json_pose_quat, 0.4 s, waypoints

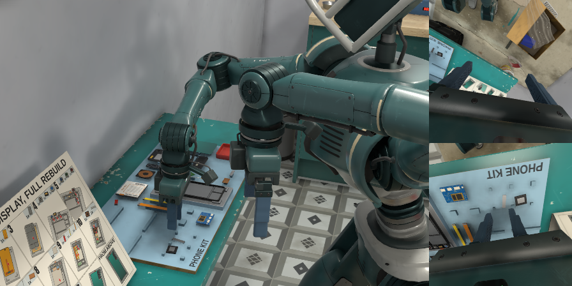R 427 -94 841, 0 0 -100, 26 97 0, 34. L 307 282 1098, 0 0 -100, 0 100 0, 110. Base. Camera 456 1147 1625, -8 -90 -43, -100 7 4
{"right": {"position": [0.427, -0.094, 0.841], "rotation": [0.002, 0.130, 0.992, -0.001], "gripper": 0.034}, "left": {"position": [0.307, 0.282, 1.098], "rotation": [0.000, 0.000, 1.000, 0.000], "gripper": 0.110}, "base": [0.000, 0.000, 0.000]}

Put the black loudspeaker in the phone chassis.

{"right": {"position": [0.425, -0.043, 0.824], "rotation": [-0.002, 0.116, 0.993, -0.001]}, "left": {"position": [0.306, 0.282, 1.098]}}
